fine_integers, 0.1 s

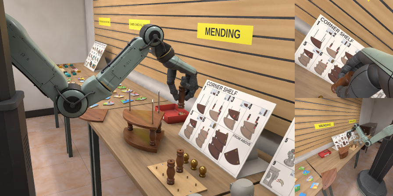R 138 -634 273, 0 -1 -100, 13 -99 1, 15, tips 20 41 147, 31 75 149, 7 75 149, -14 52 68. Base. Camera -854 -305 576, 94 -19 -29, -20 -98 0
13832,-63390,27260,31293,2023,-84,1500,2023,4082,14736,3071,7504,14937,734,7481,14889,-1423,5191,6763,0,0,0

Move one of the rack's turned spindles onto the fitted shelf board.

18026,-63034,28207,31283,2710,19,0,2124,5983,14036,2860,6345,14537,738,6444,14400,-1376,5131,6755,1,1,0
